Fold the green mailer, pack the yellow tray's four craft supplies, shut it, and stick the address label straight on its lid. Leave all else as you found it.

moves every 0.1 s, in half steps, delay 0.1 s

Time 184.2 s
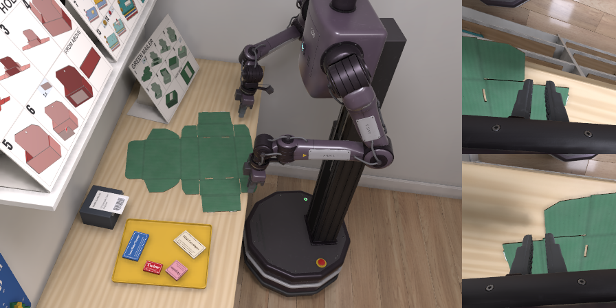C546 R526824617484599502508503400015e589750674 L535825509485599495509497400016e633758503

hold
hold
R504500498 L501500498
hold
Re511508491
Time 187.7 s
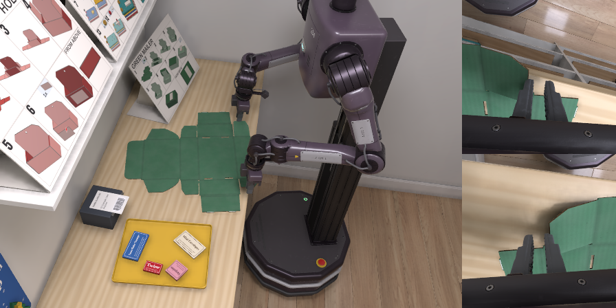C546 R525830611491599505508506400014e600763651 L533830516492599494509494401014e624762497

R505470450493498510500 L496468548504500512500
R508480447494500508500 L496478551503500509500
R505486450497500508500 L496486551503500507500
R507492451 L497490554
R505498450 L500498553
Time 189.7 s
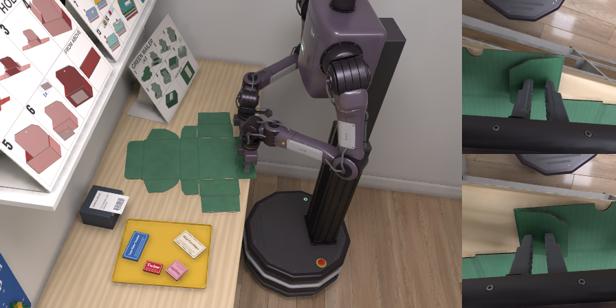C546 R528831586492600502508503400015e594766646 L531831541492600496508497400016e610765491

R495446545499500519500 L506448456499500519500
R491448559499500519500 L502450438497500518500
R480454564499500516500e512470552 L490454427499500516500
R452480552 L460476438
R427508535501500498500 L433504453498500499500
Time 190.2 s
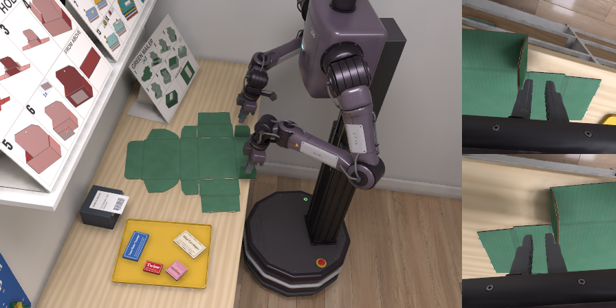C546 R524817600476597501508503400015e597760658 L530818526476597495509497400016e621760485

R412520524501500491500 L415520461498498492500
R408522521501500491500 L411526463501500491500
R411524519501500491500 L413524464500500493500
R415524521503500492500 L416522466500500493500
R416524519500500493500 L418520467500500493500
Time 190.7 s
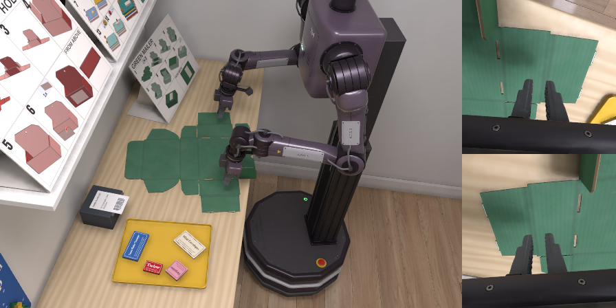C546 R500823606483599502508503400015e583769637 L506824515483598495509497400016e603769504

R413524517500500493500 L421522467500500493500
R415526514500500493500 L420524469500500493500
R422528514501500491500e402476505 L425526472501500491500
R447532507502500490500 L448532483501500488500
R474534502504502488500 L475536495501500488500
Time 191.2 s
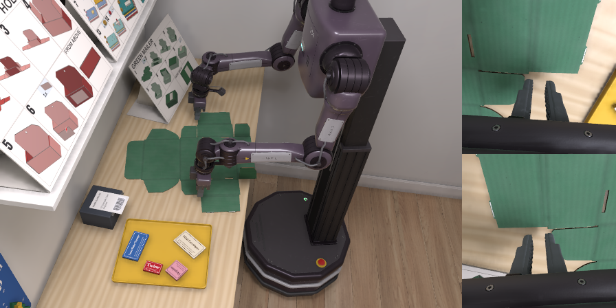C546 R476832611492600503509503400015e558764635 L485831507492600496508497400016e578768508

R496528499501502491500 L494528501500500490500
R503516499499500494500 L503516502500500493500
R504508498 L505510503
R502506494501500498500 L502508504501500498500
R502504490501500498500 L502506508
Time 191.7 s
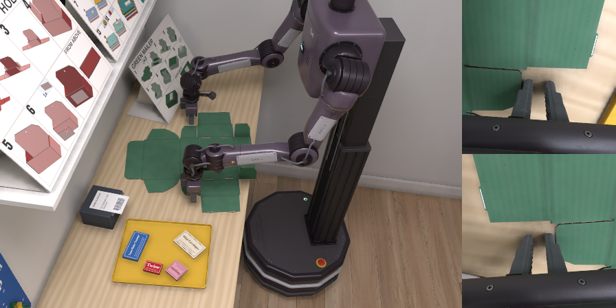C546 R475838610499600503509503400015e554763634 L483838507500600497508497400016e573767508

R503502485 L499504512
R503500482 L500500514
R503500482 L500500517
R504492481498500503500 L500492517501500503500
R502484480497498505500 L500482517501500506500
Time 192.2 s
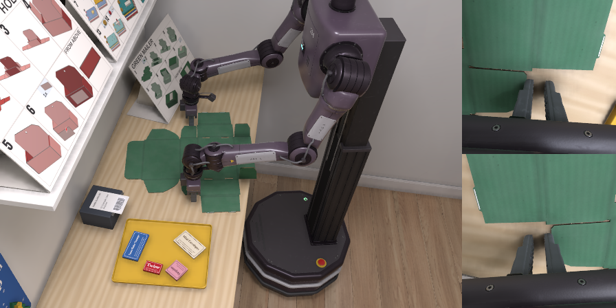C546 R475838609500600505508505400014e553762633 L483838509500600496509496400014e572767509

R504470476494498508500 L500470522502502508500
R505460472494498513500 L499462526503502514500
R508458464494498515500 L499458533503502517500
R507458461494498515500 L501458537504502515500
R508464454494498513500 L500464546503502514500
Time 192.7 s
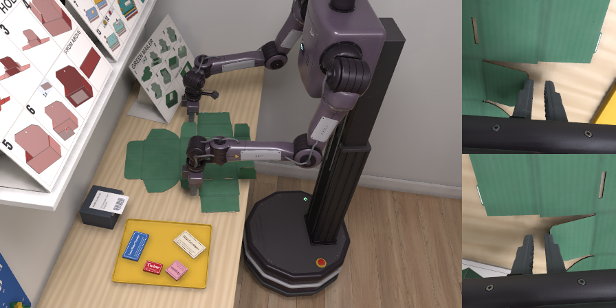C546 R475828605489599505508506400014e559765634 L482829512490599494509495401014e579768507

R507474451495498511500 L499472550502500511500
R508482447497500508500 L498480552502500508500
R505484455498500506500 L497484547503500507500
R505488472 L499488529
hold
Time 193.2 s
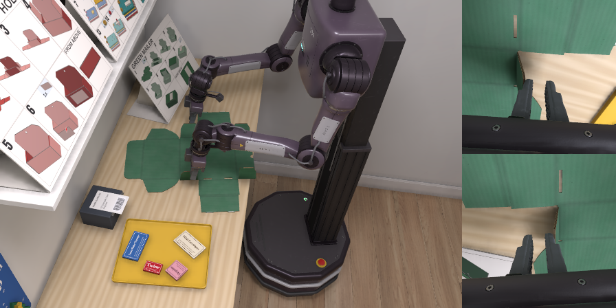C546 R476822594481598503508504400015e562766632 L481822523482598495509496401016e580769507

hold
hold
R501498498
hold
R504498488 L500498510
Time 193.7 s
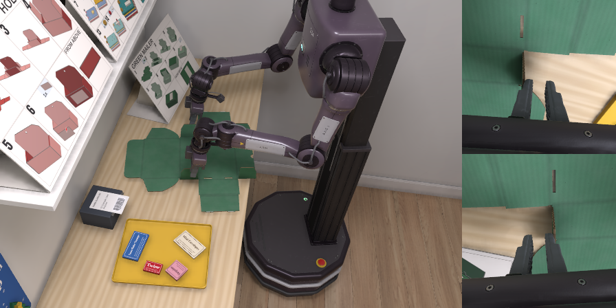C546 R476822593481598502508504400015e562766632 L481822524481598495509497400016e581769508

R506500467 L500498532
R506504456498500499500 L500502546498500499500
R506510456499500497500 L500510546499500497500
R505520462500500493500 L500522539500500493500
R502530472501500488500 L498534530501500488500
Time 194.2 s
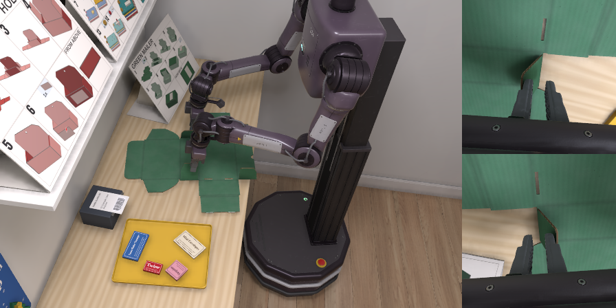C546 R477823585482598502508503400015e560766630 L481823533482598495509496401016e577768509

R503538478500500486500 L498540523502500487500
R501540484502500487500 L500542517503500485500
R502534487501500488500 L502536511502500487500
R503528492500500490500 L503528507501500491500
R503518495500500493500 L502518504501500496500
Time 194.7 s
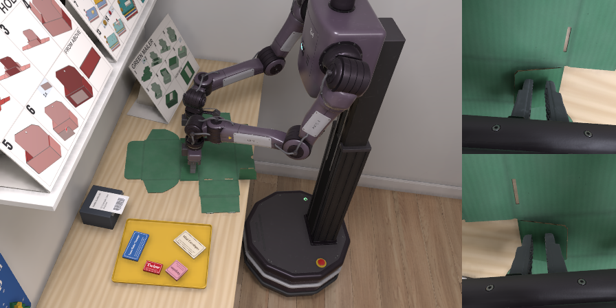C546 R477833579494600503508504400015e553763623 L480833539495600496509497400016e570766515

R504508498 L503508499499500497500
R503498499
R503494502501500503500 L504494498501500503500
R500480510500500507500 L504480491500500507500
R501458520500500514500 L505456482498500513500
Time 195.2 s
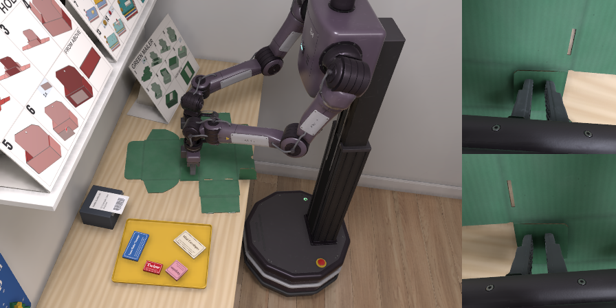C546 R477835579497600503509503400015e551763622 L480835539497600496509497400016e568765516

R499446529499500519500e527510535 L506442470499500519500
R500446539499500519500e525508537 L506444460499502519500
R498446555497500518500e531508539 L509448445497500518500
R501450572499500516500 L515450430497500518500
R515468581499500512500 L528468422499500512500
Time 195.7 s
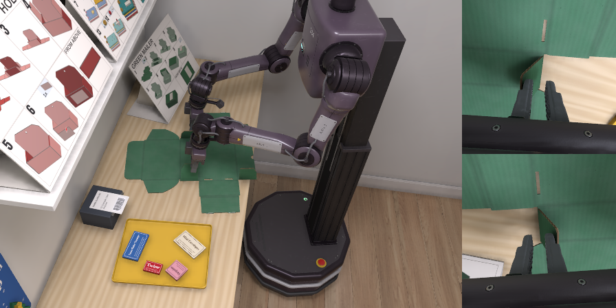C546 R476822588481598502508503400015e560766631 L481822530482598495509497400016e579769508

R535496583499500502500 L548500424500500500500
R547516584500500493500 L561522426500500493500
R549526583502500490500 L563530430501500491500
R551528581502500490500 L565530428500500490500
R553530581502500490500 L564528425500500490500
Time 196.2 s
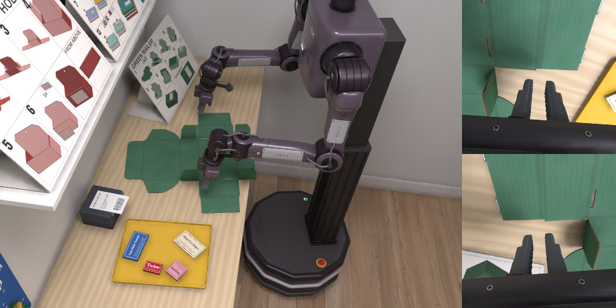C546 R487822613481598502508503400015e577768638 L496823507482598496509497400016e598770507

R555530579502500490500 L564528425500500490500
R553532578501500488500e522496520 L563528427501500488500
R542536563502502487500 L553534442500500486500
R527542538501502484500 L533544467500500486500
R515540517502500487500 L517542485500498486500
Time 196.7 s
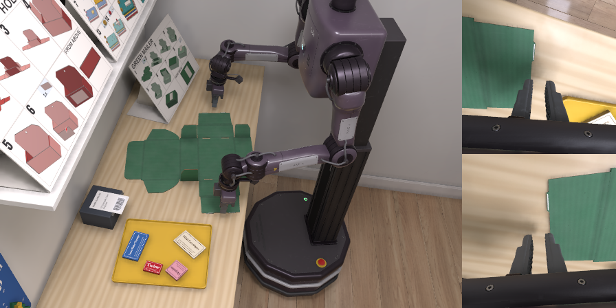C546 R499830632491600503508503400015e583768642 L511831490491600496508497400016e604769511

R506528502501500491500 L508528496500498490500
R505514496502500494500 L503516502499500494500
R505506493501500496500 L503510507499500497500
R503504492 L502506508501500498500
R502504487 L499502512
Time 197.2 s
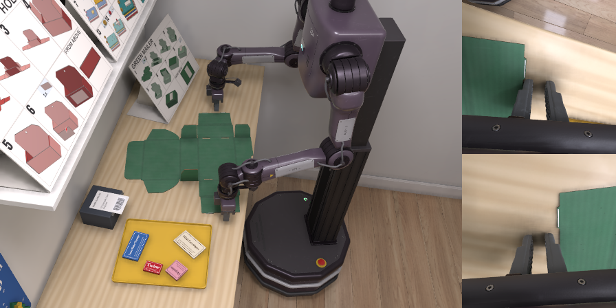C546 R500838633500600503509503400015e579767642 L513838489500600496509496400016e601770509

R501502484 L499502516
R501500484 L500502517
R503496482499500502500 L500498517
R504488483498498503500 L500490517502502504500
R505476479494498508500 L501476520502502508500
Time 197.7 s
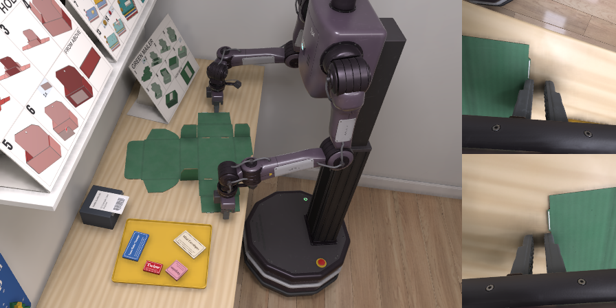C546 R501838631500600505508505400014e580767642 L512838491500600495509495401014e601770508

R504464473494498513500 L502462526503502514500
R505456465494498515500 L502454536503502517500
R505452457495498518500 L499452543503500517500
R506458446493498517500 L497458554503502517500
R508468435494500513500 L497466564503504514500
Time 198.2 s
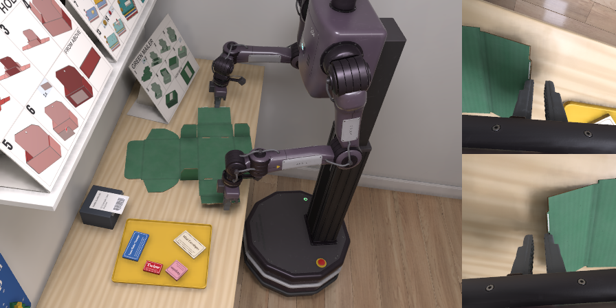C546 R501827628488599505508506400014e587768641 L512828495489599494510495401014e608768509

R509482431494500508500 L495478567503502509500
R506492436 L495492563
R504494456 L497498547
R503496478 L502502526
R502498511 L505506493
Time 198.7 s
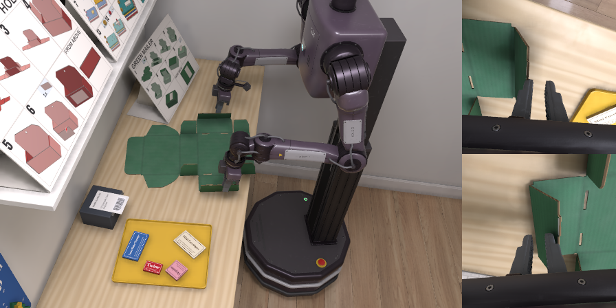C546 R502822612481598502508504400015e590768640 L510821509481598494509496401015e611767504

R499502548 L509510460
R496492568499498504500e507496517 L509498438501500503500
R498466577499500512500e518494520 L507472430500500510500
R508452552498500520503e544480542 L495456455500500514503
R527456504497500525500e571450593 L475456505500500514500
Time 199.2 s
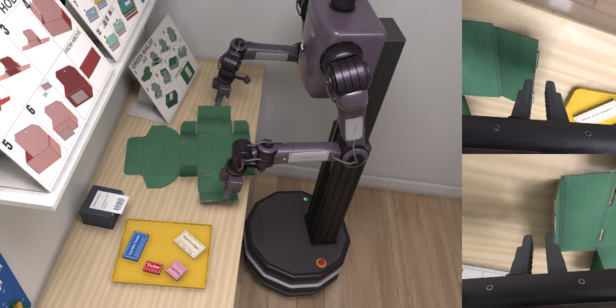C546 R501819625477597502508504400015e593767643 L511819498478597495509497400016e614767512

R535466471496500527500e571430612 L463462533499500512500
R524480473497498518500e555460548 L477478523500500507500
R509494487e541500472 L493494507
Re532516440
Re529514437
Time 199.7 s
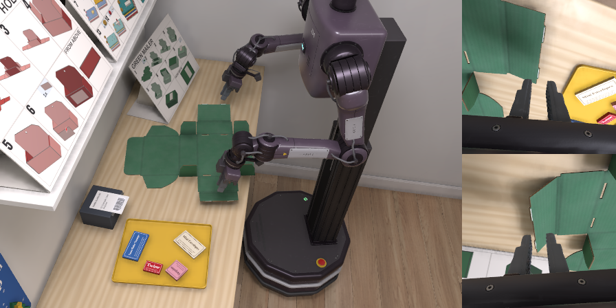C546 R507812623461592499508503400018e609758655 L506812501470595495509498400019e612768510

Re525510439
Re520508443
Re517506448
Re513504450
Re510502454
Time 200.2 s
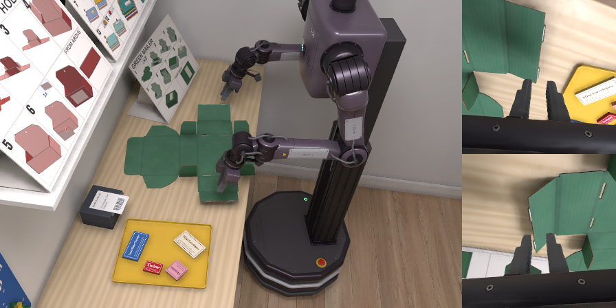C546 R507812623461592499508502400018e616761638 L506812501470595495509498400019e612768510

Re508500454
Re505500457
R505498496501500503510e510496465 L498498503500500500509
R532500476498500513500e549470510 L471498524
R563500451496500527500e589436557 L440498548
